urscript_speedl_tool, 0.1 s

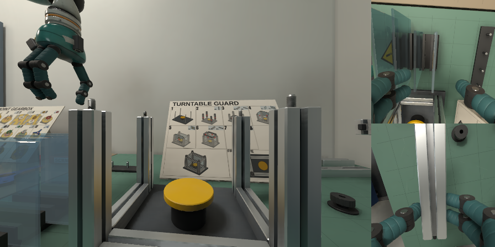R 415 -6 149, -2 100 0, 24 0 97, 23, tips 0 -20 145, 12 20 146, -12 20 146. L -279 -64 286, 0 100 0, 9 0 100, 56, tips 0 37 145, 12 -35 146, -12 -36 147. Base. Head 6 0. Camera 172, 0 0 100, 100 0 0

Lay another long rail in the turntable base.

speedl(in_tool([0.139, 0.060, -0.105, 0.02, 0.01, -0.23]), a=5) # right
rq_move(238) # right
set_thumb([0.000, 0.000, 0.000]) # right
set_index([0.000, 0.000, 0.000]) # right
set_middle([0.000, 0.000, 0.000]) # right
speedl(in_tool([0.000, 0.000, 0.000, 0.00, 0.00, 0.00]), a=5) # left
rq_move(142) # left
set_thumb([0.000, 0.000, 0.000]) # left
set_index([0.000, 0.000, 0.000]) # left
set_middle([0.000, 0.000, 0.000]) # left
set_base([0.000, 0.000, 0.00])
set_head([0.00, 0.00])
